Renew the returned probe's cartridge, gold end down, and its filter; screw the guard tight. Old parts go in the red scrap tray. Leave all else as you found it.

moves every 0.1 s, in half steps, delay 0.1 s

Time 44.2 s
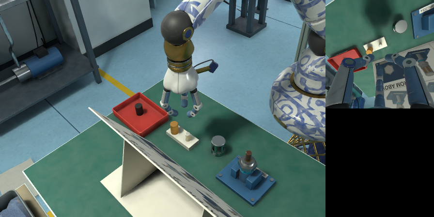C544 R495656410500600501482501402030t500477647i520511646m480511647e557571457

R578494428
R579494429
R580494428
R579500426
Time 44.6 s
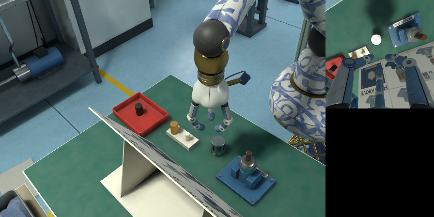C544 R512655394500600501482501402030t500477647i520512647m480511647e564568451

R573506429
R561514439
R546518455
R522524476e488508489
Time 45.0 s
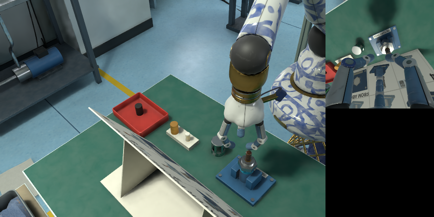C544 R528656379500600501482501402030t500477647i520512647m480511647e567567445

R506528492e485508497
R500526500
R501518502t500503500i498499500m503499500
R500510500t500509500i493496500m508496500
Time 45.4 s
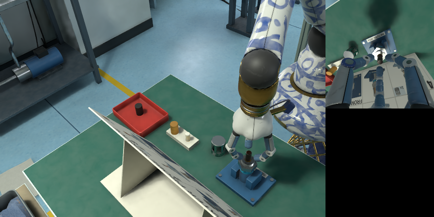C544 R531662376500600501482501402030t500477647i520512647m480511647e564569443

Rt500512500i490494500m511494500
R500502500t500502499i498499499m502498499
Rt500506497i492495496m508495496
Rt500503500i496498500m503498500
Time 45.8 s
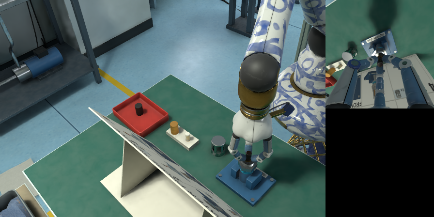C544 R531663376500600501482501402013t500486647i513508647m488507647e564569442

Rt500504499i496498499m505497498
R500498500t500508497i491495496m510494495
R500490500t500512493i485491490m516491489
R497478503
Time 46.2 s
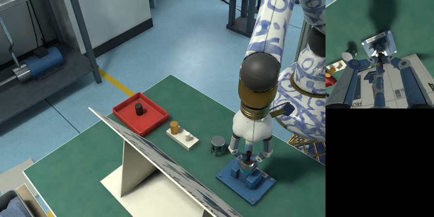C544 R531663376500600501482501402010t500487646i512507646m489506646e564569443

R485474516m515492491
R467478532
R445488550
R432498565
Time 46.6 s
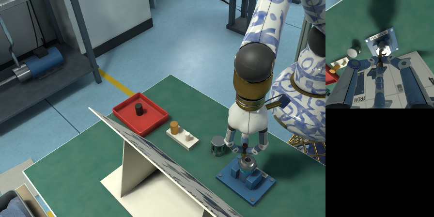C544 R528659379500600501482501402008t500488646i511506646m490506645e565568445

R425504570
R425508570
R424510571
R425514573
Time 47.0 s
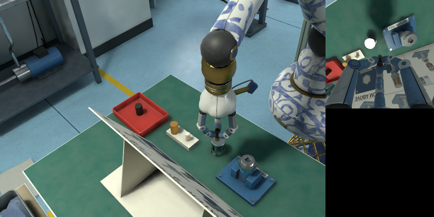C544 R512659394501600500482500402008t500488646i511506646m490506646e561569451

R428514573e469518532
R428516573
R428520573
R427522571
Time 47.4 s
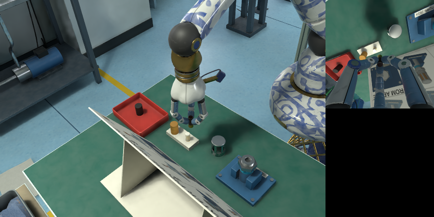C544 R495662410501600500482501402008t500488646i511506646m490506646e554573458

R427522568
R427524571
R428528570
R430528566
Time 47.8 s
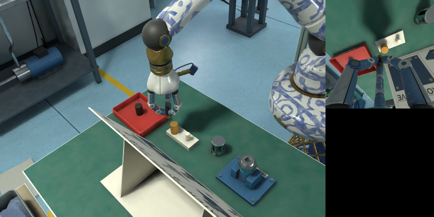C544 R479667425501600501482501402008t500488646i511506646m490506646e546580463

R444524554i485493490
R457520542
R476512521
hold
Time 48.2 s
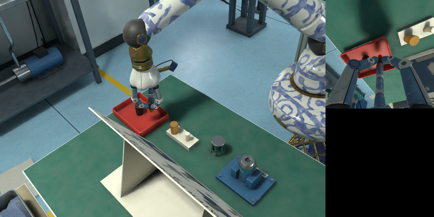C544 R466673437501600501482501402008t500488646i511506645m490506646e538588466

hold
hold
R500514500
R500530500
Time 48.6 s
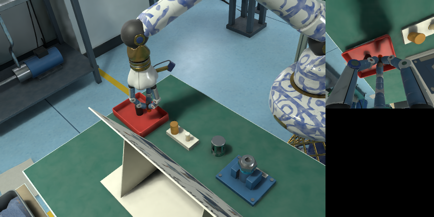C544 R465674438500600501482501402008t500488646i511506645m490506646e538589466

R498536501
R498534501
R500526500
R499518498t500508496i488495494m511494494
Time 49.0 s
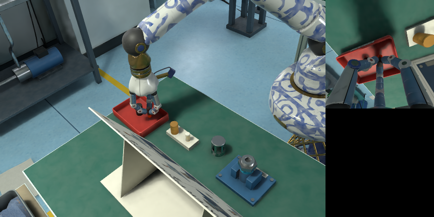C544 R464681438501600501482501402008t500488646i511506645m490506646e536591466

R500510500t500503499i496498498m504498498
Rt500499500i501500500m499500500
Rt500499500i501500500m499501500
Rt500498500i501501500m499501500
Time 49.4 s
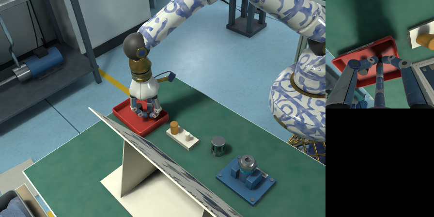C544 R464683438500600501482501402010t500487646i512507646m489506646e535592466

Rt500498500i502501500m498501500
Rt500494500i505503500m495503500
Rt500494500i506503500m494503500
Rt500495500i504502500
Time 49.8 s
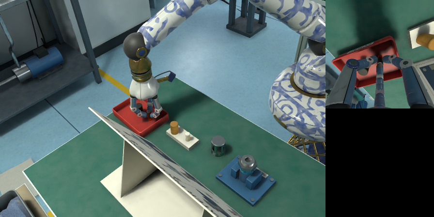C544 R464683438500600501482501402016t500484646i515508646m486508646e535592466

Ri502501501
R500496500t500498501
R500476500
R503456497t500497500i502501500m498501500e510486505
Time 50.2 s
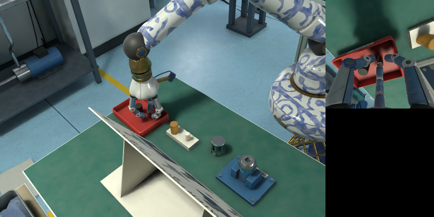C544 R464683438500600501482501402026t500479646i519511646m482510646e535592466

R512452490t500498500
R523460480
R543472461
R558484445
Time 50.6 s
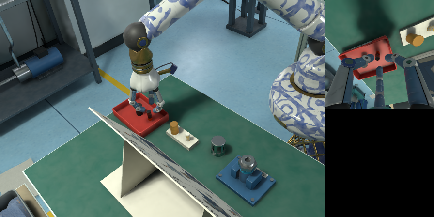C544 R467674436500600501482501402030t500477647i520511646m480511646e539587466

R565496438
R567504437
R565508438
R564508439
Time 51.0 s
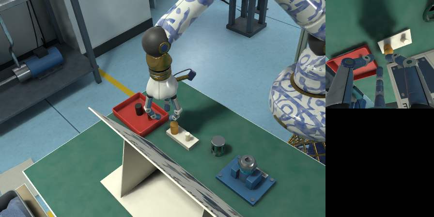C544 R481673423500600501482501402031t500477647i521512646m480511646e546580462

R553506449
R541502462
R523500480
R508500493
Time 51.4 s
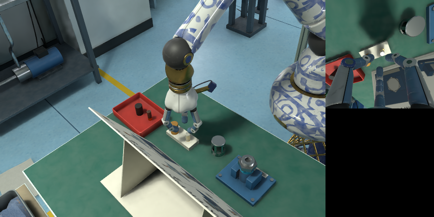C544 R493674412500600501482501402031t500477647i521512646m480511646e550576457

hold
hold
R501516502
R505532503
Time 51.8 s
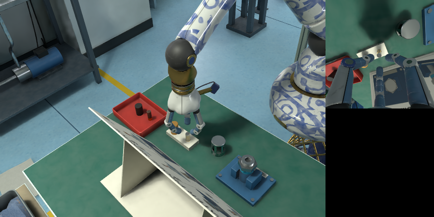C544 R494674411500600501482501402031t500477647i521512646m480511646e550576457

R504534502
R503526500
R501520502
R498516501t500503500i498499500m502499500
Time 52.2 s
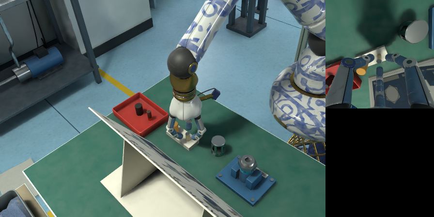C544 R495681411501600501482501402031t500477647i521512646m480511646e548577456

R498508501t500509500i493496500m507497500
R500504500t500512500i490495500m510495500
Rt500506500i490495500m509495500
Rt500505500i496498500m504497500
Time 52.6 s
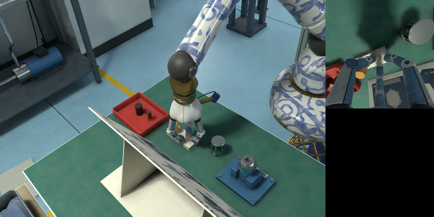C544 R495683411500600501482501402018t500484647i516509647m485509646e547578456

Rt500502499m501499499
Rt500507497i494497496m506497496
R500496500t500511494i488493492m513493492
R500470500t500513493i484491490m516491490
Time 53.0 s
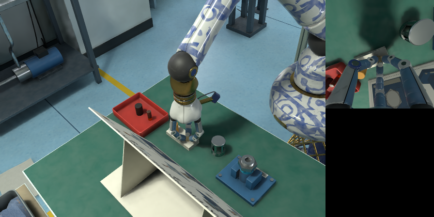C544 R495683411500600501482501402011t500488647i512507647m488507646e547578456

R502442499i486491491m515491491e520484511
R509426492
R520426480
R538432462
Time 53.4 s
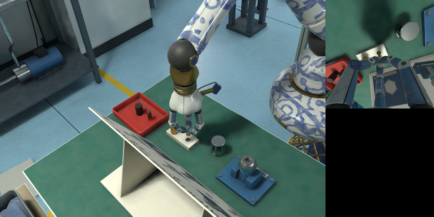C544 R495673411500600501482501402008t500489646i511506646m489507646e552575458

R555442447
R564452437
R569462433
R570474429
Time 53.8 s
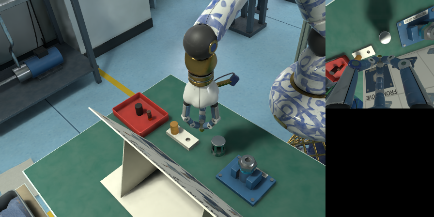C544 R506659400500600501482501402008t500489646i511506646m489507646e561569454

R569484430
R569494430
R569500433
R556510446i485493491
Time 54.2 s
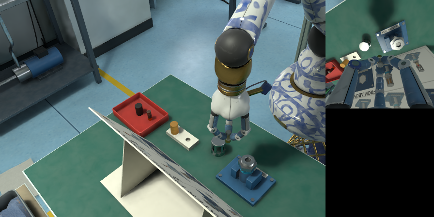C544 R522656385500600501482501402008t500489646i511506646m489507646e566567448

R540520463
R520520480
R506514495
R500508500
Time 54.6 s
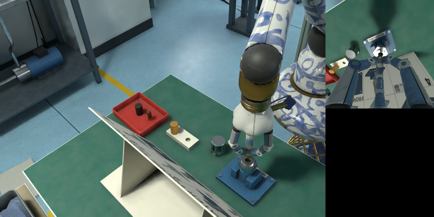C544 R531659376500600501482501402008t500489646i511506646m489506646e566568443

hold
hold
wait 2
R500502500
R499506498
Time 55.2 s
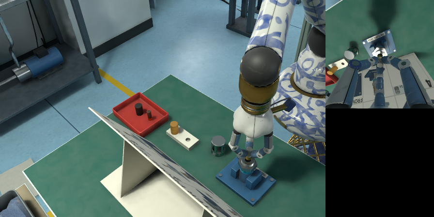C544 R531660376500600501482501402008t500489646i511506646m489506646e566568443

R499508498
R500510500
R500512500
R500512500
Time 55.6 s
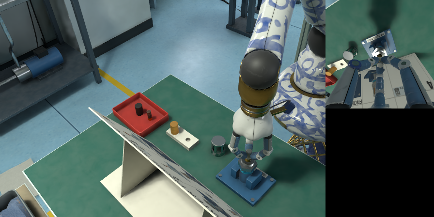C544 R531662376500600501482501402008t500489646i511506646m489506646e565569442

R500510500
R500508500
R500506500
R500500500
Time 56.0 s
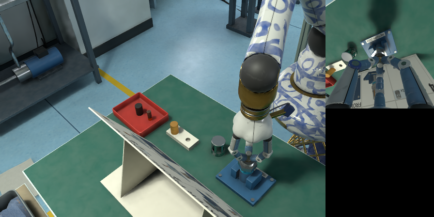C544 R531664376500600501482501402008t500489646i511506645m489506645e564569442

hold
R500500500
hold
hold
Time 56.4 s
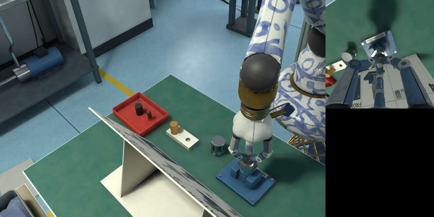C544 R531664376500600501482501402008t500489646i511506645m489506646e564569442

hold
Rt500507496i491496495m509495495
Rt500501499i498499499m502499499
Rt500499500i501500500m499500500
Rt500499500i501501500m499501500
Rt500498500i501501500m498501500
Rt500498500i502501500m498501500
Rt500492500i506504500m494503500
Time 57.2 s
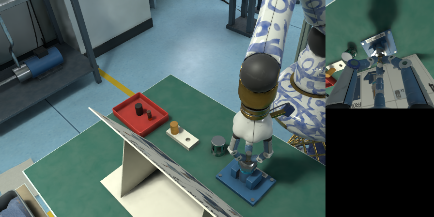C544 R531664376500600501482501402013t500486646i513507646m487507646e564569442

Ri505503500m495503500
Ri504502501
Ri502501501m498501501
R500490500
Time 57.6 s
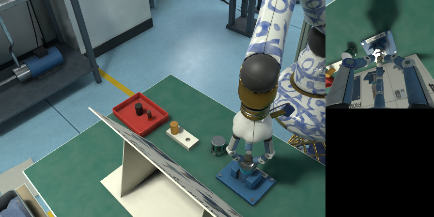C544 R531664376500600501482501402026t500479646i518510646m482510646e564569442

R500468500
R495454507t500495500i505503500m496503500
R480462520t500490501i509505500m492505500
R463480534
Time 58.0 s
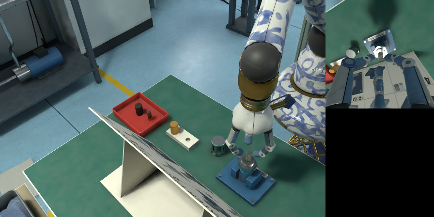C544 R530657377500600500482501402031t500476646i520512647m480512647e566568443

R444492551t500495500i505503500
R435504562
R431514567
R430518569
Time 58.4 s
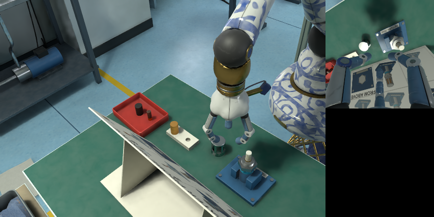C544 R518656388501600500482501402045t500469646i527515647m473515647e565567448

R427522568
R427526568
R430528566
R433530566
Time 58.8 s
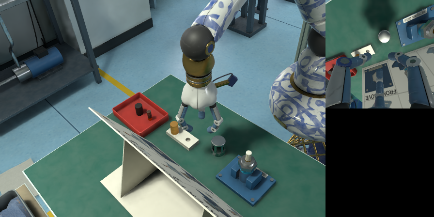C544 R502661403501600500482501402046t500469646i527515647m473515647e559570453

R433534566e461526528
R438538559
R448534547
R465524533
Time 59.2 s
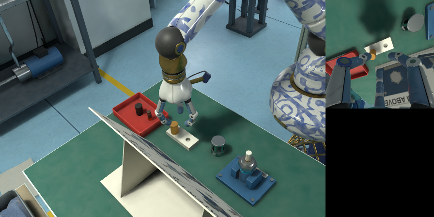C544 R488669416501600500482501402046t500469646i527515647m473515647e550576459

R483510517
hold
hold
hold
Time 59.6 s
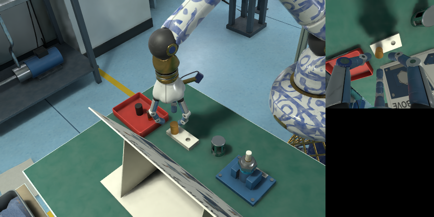C544 R484671419501600501482501402046t500469646i527515647m473515647e547578460

R504518502
R505536503
R504536502
R502530499
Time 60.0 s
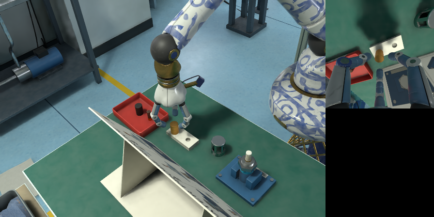C544 R485676420501600501482501402046t500469646i527515647m473515647e547579460

R500522500
R500516500t500502500i497499500m503498500
R500510500t500508500i493496500m508496500
Rt500511500i490494500m511494500
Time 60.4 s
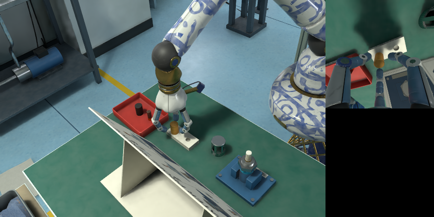C544 R485681420500600501482501402043t500470646i526515647m474515647e545581460

Rt500511500i489494500m511494500
R501500502t500502500i496498499m504498499
Rt500506498i491495496m509495496
Rt500510495i487492493m513492492
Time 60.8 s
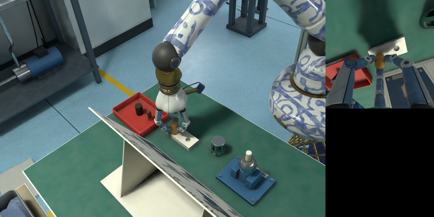C544 R485681420500600501482501402023t500480647i517510647m484510647e545581460

R500496500t500510496i489493494m512493494
R500488500t500508497i490494495m510494495
R502474499
R509446492
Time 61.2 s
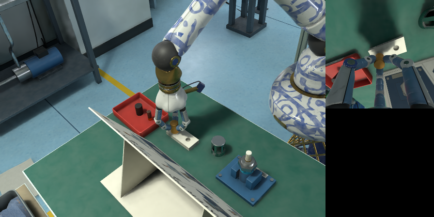C544 R485680420500600501482501402019t500481646i515509646m485509646e545580460

R518420481
R535416464t500509496i490494495m511494495
R549426447t500510496i488493494m513493494
R561440436t500511495i486492493m514492493
